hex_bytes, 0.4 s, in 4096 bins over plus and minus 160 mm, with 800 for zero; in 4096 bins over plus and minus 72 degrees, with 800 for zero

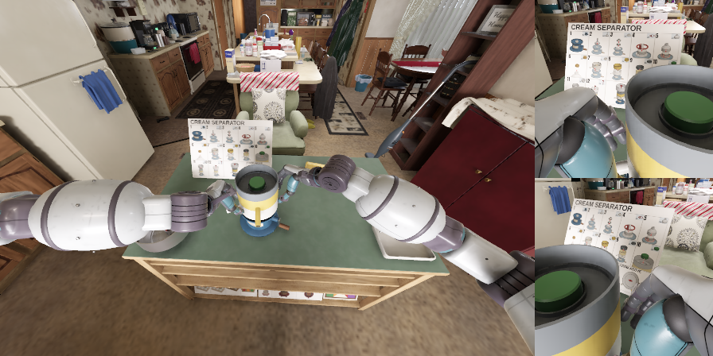R 44 525 450, -49 87 -10, -21 -1 98, 50, tips 22 23 153, 30 93 155, 6 93 155. L -112 528 399, 45 87 21, 41 0 -91, 50, tips 21 -23 153, 30 -93 155, 5 -93 154. Base. Head 0 45. Camera 1458, 0 71 71, 100 0 0

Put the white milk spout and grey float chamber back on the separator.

7FD7FA82A7FF8047FEB4D8008008008008008008008008007EA8068188037F67FFB458008008007F47F5801800800800800800800800800
